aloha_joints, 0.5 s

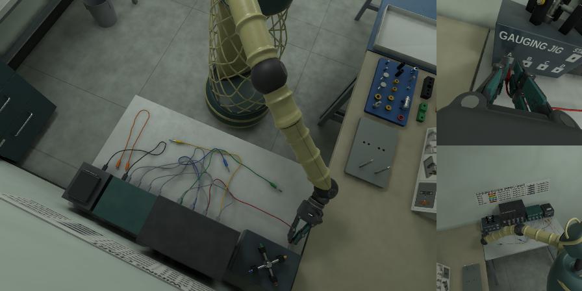R joints 84 5 37 40 58 62 119, 1089 -277 63, 55 -70 -46, -79 -62 0, 13. Torso joints 828. Base. Camera 983 -580 1175, -30 13 -95, 34 94 2
[1.458, 0.091, 0.644, 0.693, 1.008, 1.088, 2.081, 0.12, 0.828, 0.000, 0.000, 0.000]

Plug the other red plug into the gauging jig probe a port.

[1.451, 0.091, 0.645, 0.672, 1.009, 1.078, 2.069, 0.06, 0.828, 0.000, 0.000, 0.000]
